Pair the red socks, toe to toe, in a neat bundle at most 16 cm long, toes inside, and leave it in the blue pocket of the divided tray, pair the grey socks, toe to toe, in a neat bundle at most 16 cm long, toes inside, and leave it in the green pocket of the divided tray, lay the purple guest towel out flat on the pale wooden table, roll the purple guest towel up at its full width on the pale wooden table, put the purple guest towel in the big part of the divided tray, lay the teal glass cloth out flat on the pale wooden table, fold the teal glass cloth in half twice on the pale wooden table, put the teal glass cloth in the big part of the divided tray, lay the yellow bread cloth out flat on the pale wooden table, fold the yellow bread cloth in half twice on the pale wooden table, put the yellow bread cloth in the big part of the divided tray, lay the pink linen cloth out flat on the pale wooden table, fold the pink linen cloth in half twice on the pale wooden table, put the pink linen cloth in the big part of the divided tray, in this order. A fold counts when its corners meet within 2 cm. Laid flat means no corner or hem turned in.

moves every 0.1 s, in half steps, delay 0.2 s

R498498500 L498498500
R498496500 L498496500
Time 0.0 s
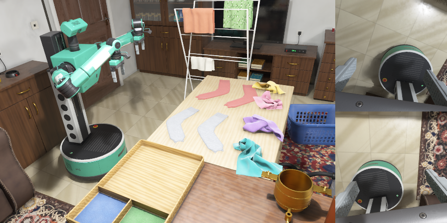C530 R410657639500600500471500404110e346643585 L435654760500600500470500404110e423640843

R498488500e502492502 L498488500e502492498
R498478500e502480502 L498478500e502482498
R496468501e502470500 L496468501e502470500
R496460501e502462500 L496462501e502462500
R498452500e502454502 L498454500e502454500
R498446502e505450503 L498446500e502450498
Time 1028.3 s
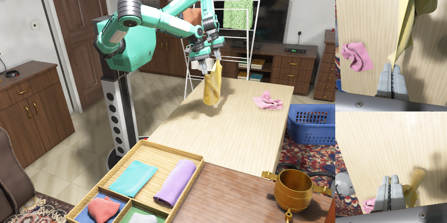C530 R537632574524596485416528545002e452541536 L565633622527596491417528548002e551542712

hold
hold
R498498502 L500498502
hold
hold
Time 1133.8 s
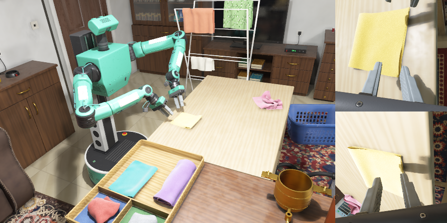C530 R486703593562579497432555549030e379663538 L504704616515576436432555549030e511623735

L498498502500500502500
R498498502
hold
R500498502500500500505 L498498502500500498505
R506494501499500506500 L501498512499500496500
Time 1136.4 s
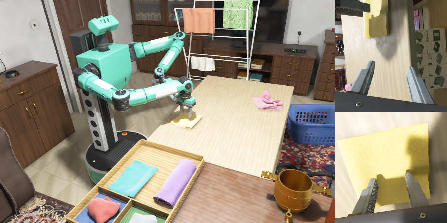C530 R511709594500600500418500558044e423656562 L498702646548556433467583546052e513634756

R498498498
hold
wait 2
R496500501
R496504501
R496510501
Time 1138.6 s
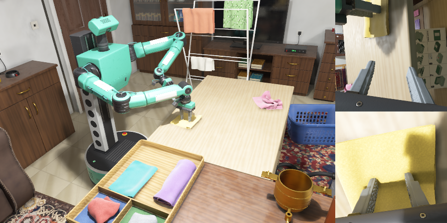C530 R510716594500600499418500558044e423660562 L498702646549556433468583546052e513634756

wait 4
R496500501
hold
R498502500
hold
R498502500
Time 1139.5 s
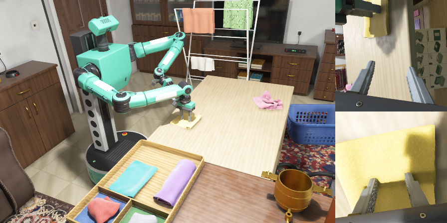C530 R510716594500600499418500558044e423660562 L498702646549556433468583546052e513634756

hold
R496504501
R491502504500498500500
R487502507
R487504507
R487504507500498500500
R487502507
R487502507500498502500
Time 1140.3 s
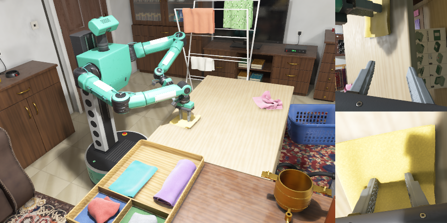C530 R508716595500600499418501557044e421660561 L498702646549556433468583546052e513634756

R487504507500498502500
R488504509
R488502509500498500500
R487502507500496500500
R487504507
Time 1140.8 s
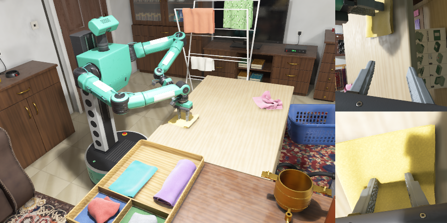C530 R506716597500600499417500556044e420660560 L498702646549556433468583546052e513634756

R489504506
hold
hold
hold
hold
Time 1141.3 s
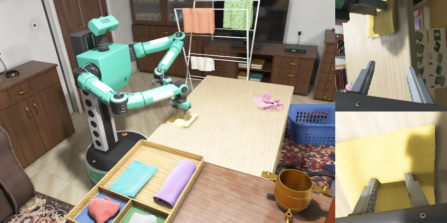C530 R504716598500600499416500554044e420660560 L498702646549556433468583546052e513634756

hold
R496502501
hold
R495504503
R491504506500498500500
R488502509
R486504509500498500500
R486504509500498500500
R485504507500496502500
R485504507
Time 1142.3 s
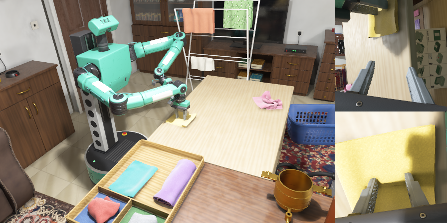C530 R502716599500600499415501553044e418661559 L498702646549556433468583546052e513634756

R486504509500498500500
R486504509500498500500
R484504510
R486504509500498500500
R486504509500496500500
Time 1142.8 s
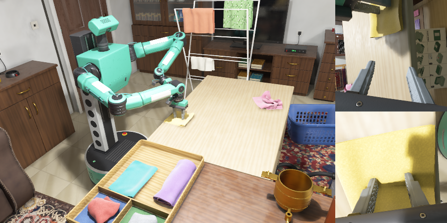C530 R499716601500600499414500551044e417661558 L498702646549556433468583546052e513634756

R486504509
R486504509
R486504509500498502500
R484504510500496500500
R486504509
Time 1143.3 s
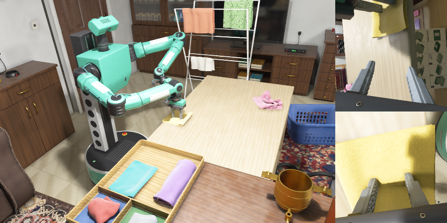C530 R496716603500600499413500550044e416661557 L498702646549556433468583546052e513634756

R485502507500498500500
R487504507500498502500
hold
hold
hold
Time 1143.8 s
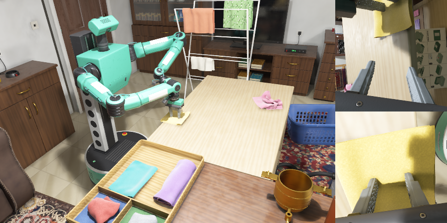C530 R494716605500600499412500548044e415661556 L498702646549556433468583546052e513634756

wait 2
R497486503501500496500 L492504491495496503503
R497468503500500490500 L484510483489492506495
R496448501499500484500 L478516474482488510500
R494440499500500480500 L473518471478484513497
R489454494499498476500 L476522472482486512500
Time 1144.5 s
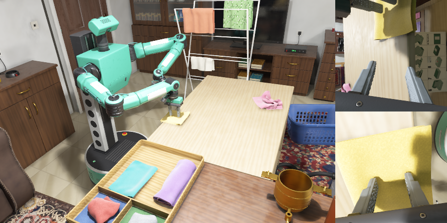C530 R493711605506600499412506548044e413659554 L496704642550553431462584538047e514640752

R480476494498498472500 L478522474486490509500
R468494493498496470500 L483518477e503528465
R456498493495496468504 L484516481
R445500491495496466500 L484514483
R437498493495496466500 L483514485
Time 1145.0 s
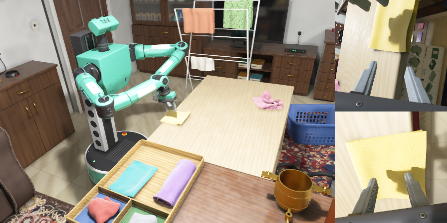C530 R487705604531595497416529545044e400658545 L491710636552549430454585526046e515650743

R437500493495496466497 L485514487
R443500494495496466500 L487514488
R456506493493496467500 L489514486
R468514495491496469500 L488512484
R481534498489496470500 L492512481
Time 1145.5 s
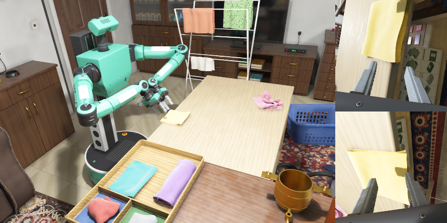C530 R473705601558581494427556540045e377663538 L487714632552549430454585526046e515654737

R487550499487496470500 L494512483
R494548499488496474500 L495508487
R498538500492498481500 L496504491
R500520500496500489500e493514504
R500506502
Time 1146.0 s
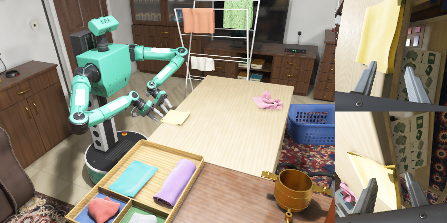C530 R470716601576564489441574532045e367674538 L486716628552549430454585526046e514657732

hold
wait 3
R500498502
R502498502
hold
hold
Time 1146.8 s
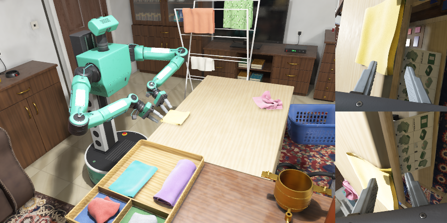C530 R470717601577563489443576532045e367674538 L486716628552549430454585526046e514657732

hold
R504500499 L503500497
R509504496 L509500494
R517506492 L514500489e499494494
R518506490 L516500486498498500500e501494494
R518506490 L514498489
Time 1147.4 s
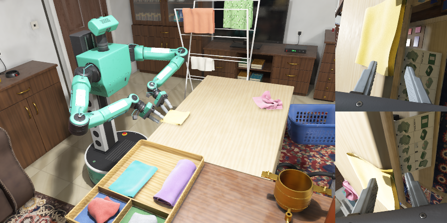C530 R472718600577563489443576532045e368675538 L487717627552549430454585526046e514657731

R517504492 L510498492
R517498494 L513494493
R513498495 L511498494
R509498496 L507498496
R505498497 L502498498
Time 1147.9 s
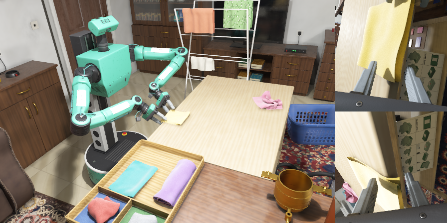C530 R477719597577563489443576532045e369675538 L491717623552549430454585525046e514656731

hold
hold
L500498502
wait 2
R498496502 L500496502
R499494504 L500494502
R499490504 L500492500
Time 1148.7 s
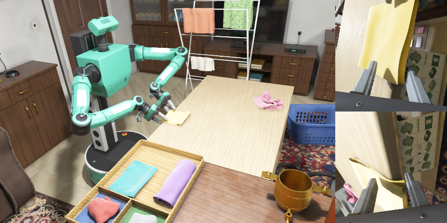C530 R478719596577563489443576532045e370675538 L492717623552549430454585525046e514656731

R501488504 L500492500
R500488502500500502500 L500490500
R501490504 L500490502
R499488504 L499490504
R499488504 L499488504
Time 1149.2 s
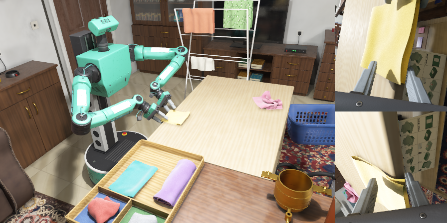C530 R478717597577563489442575532045e371674538 L492715622552549430454585525046e514655731

R498486502 L498488502
R500486500 L498488500
R500486500 L498490500
R500488500 L498490502
R500488500 L500490502
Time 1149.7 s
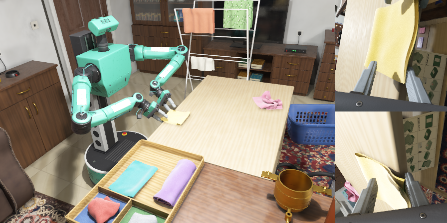C530 R478714597577563489442575532045e371672538 L492712623552549430453585525046e514653731

R502488500 L502488500
R504488499 L503488497
R504490499 L505490497e499488496
R504492499 L504492499
R502494502 L502494500
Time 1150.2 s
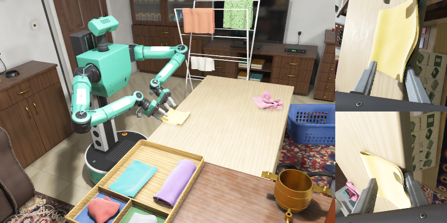C530 R479711597577563489442575532045e371671538 L493710622552549430454585525046e514651731

R500496502 L500498502
hold
hold
hold
hold
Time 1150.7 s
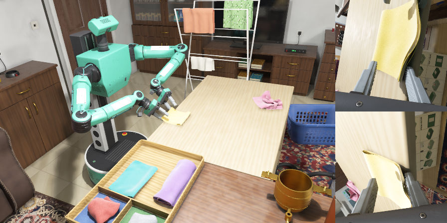C530 R479711596577563489442575532045e372671538 L493709622552549430454585525046e514650731

R498500502500500500492 L497502503502500500491
R497502503500500500482 L495504503502500500482
R495504503 L495506503
R495504503500500500491 L497506503498500500491
R493504504 L497508505
R493504504500500500491 L495508507500500500491
R491506504 L493506508
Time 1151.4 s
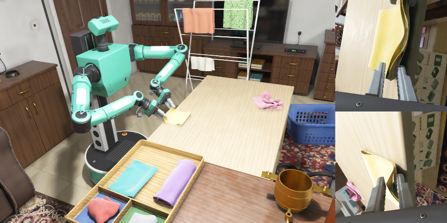C530 R479712597577563489442575532018e371671538 L493711622552549430453585525019e514652731

R493506504500500498495 L495506505500500498495
R493504504 L495506503500500498495
R495502505 L497506503500500500500
L497502503
R498500502
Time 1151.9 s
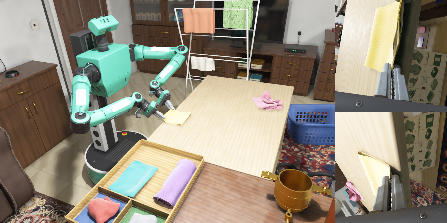C530 R477713597577563489443576532003e369673538 L491713623552549430454585525003e514654731

hold
hold
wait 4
R500492502498500500500 L498492502500500502500
R502484502498500498500 L498486500503500505500
R504476501497500497500 L502478500504500507500
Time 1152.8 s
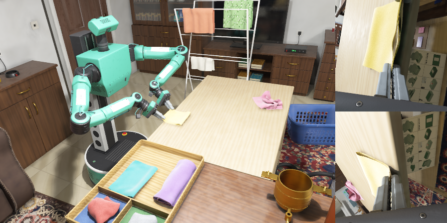C530 R477713597577563489443576532003e370673538 L491713623552550430453585526003e514654731

R504470499497500495500e503484497 L503472497504502509500
R504466499497498495500 L507466496504502511500
R506462499497498497500 L511462496506500511500
R509458496498500500500 L513460495506500509500e500456508
R513456493501500504500 L513456495504500507500e497456507
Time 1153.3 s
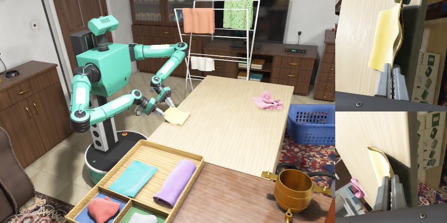C530 R478706597579560488445578529003e370669537 L493706622547557432447579530003e514646733

R516450490503500505500 L517452492503500505500e497456507
R520446490503500505500 L520450490503500505500e495458507
R528444486503500505500 L523446485503500505500e495458505
R532450485503500505500 L525446484503500505500e495460505
R533448483503500505500 L530446485501500506500e493460506
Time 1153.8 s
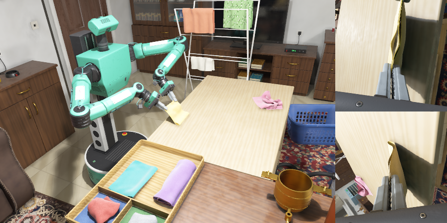C530 R483694594576564489442575531003e374661537 L498695619544562434442575532003e514635735

R531452481501500506500 L530452487501500506500
R533452481501500506500 L534454487503500505500
R535454480503500503500 L537454482503500503500
R537458482503500503500 L541456479503500503500
R541460481503500503500 L544458476503500503500
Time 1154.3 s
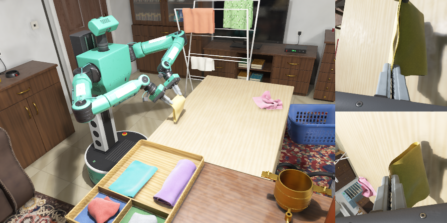C530 R492682589573567491438572533003e379654537 L506682615541565436439571534003e512625736

R544460478501500504500 L548460475501500504500
R548462475501500504500 L550462477501500504500
R552464475501500504500e537476512 L554462476501500504500e495484485
R552466475503500503500 L552466475503500503500
R544470476 L544472478
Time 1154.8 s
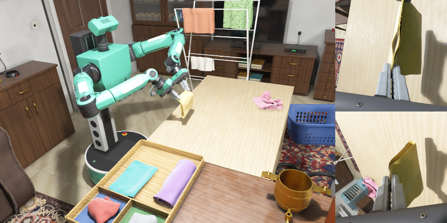C530 R504672582571570492435568534003e387649540 L519672608538568437436568535003e510621734

R533480481500500502500 L531480483500500502500
R518488490 L517488492
L504494499
hold
hold
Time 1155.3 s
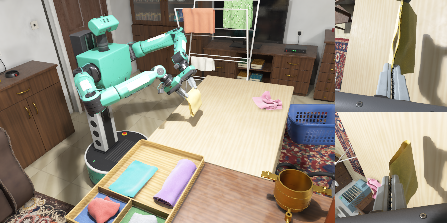C530 R512668578569572493434567535003e392646542 L527668604537569438435567536003e510620731

hold
hold
hold
hold
hold
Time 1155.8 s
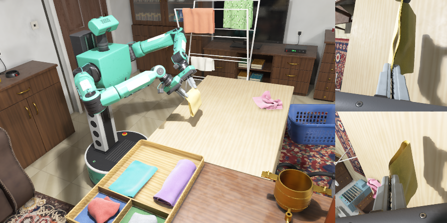C530 R512668578570572493434567535003e392646542 L527668604537569438435567536003e510620731

hold
hold
hold
hold
hold
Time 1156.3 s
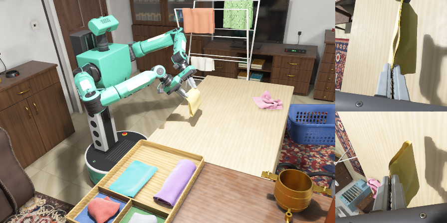C530 R512668578570572493434567535003e392646542 L527668604537569438435567536003e510620731

hold
hold
hold
hold
hold
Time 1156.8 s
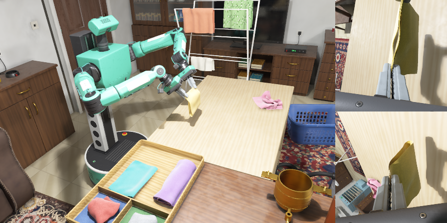C530 R512668578570572493434567535003e392646542 L527668604537569438435567536003e510620731

hold
B500499500
B500493500
B500484500
R496500499 B500473500
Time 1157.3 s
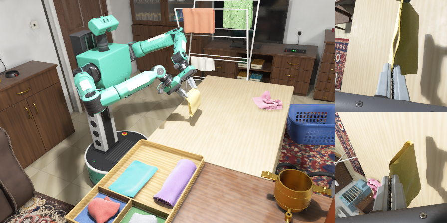C530 R512668578569572493434567535003e392646541 L526668604537569438435567536003e509620730

B501463500
B501453500
B501446500
B500440500
B500435500
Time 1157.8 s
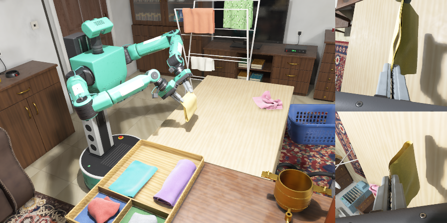C530 R502668560569572493434567535003e382646523 L517668586537569438435567536003e500620712

B501431500
B501429500
B501428500
B501429500
B501433500
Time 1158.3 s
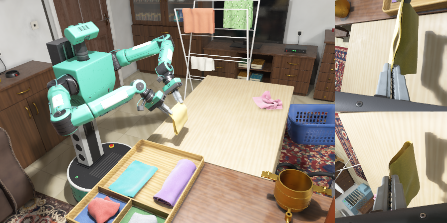C530 R484669529569572493434567535003e365646492 L499669555537569438435567536003e482620681

B500437500
B500441498
B501449500
B501458499
B500468500
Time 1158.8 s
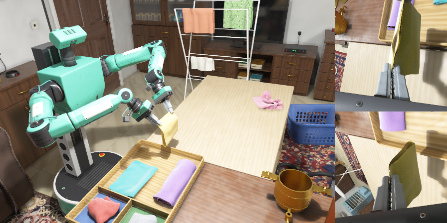C530 R471669502569572493434567535003e348647464 L486669528536569438435567536003e467620651

B500481501
B500493501
hold
hold
hold
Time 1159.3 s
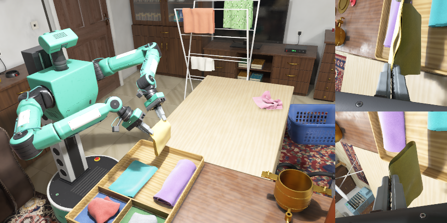C530 R465668494569572493434567534003e343647455 L480668520537569438435567536003e462619642

hold
hold
hold
hold
R496500499 L496500499
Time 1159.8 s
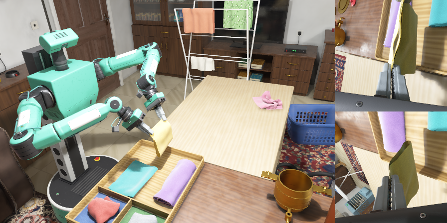C530 R465668493569572493434567535003e342647455 L480668519537569438435567536003e462619642

hold
hold
hold
hold
hold
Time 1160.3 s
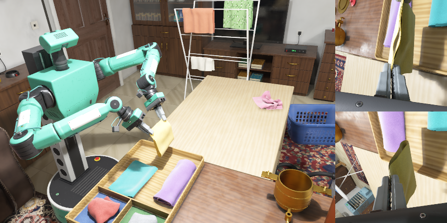C530 R465668494569572493434567535003e342647455 L480668520537569438435567536003e462619642

hold
hold
hold
hold
hold
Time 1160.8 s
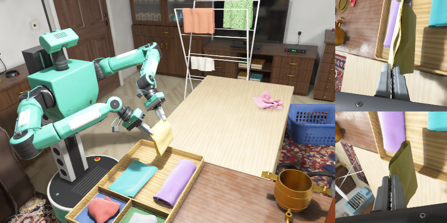C530 R465668494569572493434567535003e342647455 L480668520537569438435567536003e462619642

hold
hold
hold
hold
hold
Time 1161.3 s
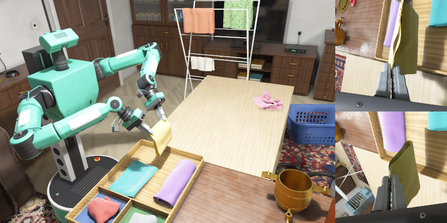C530 R465668494569572493434567535003e342647455 L480668520537569438435567536003e462619642

hold
hold
hold
hold
hold
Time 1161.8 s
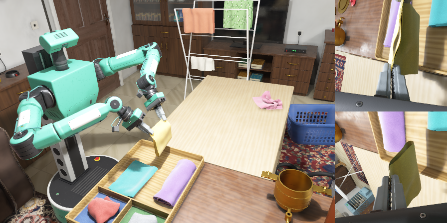C530 R465668494569572493434567535003e342647455 L480668520537569438435567536003e462619642

hold
hold
hold
R501504485 L503506485
R506508472 L508510472
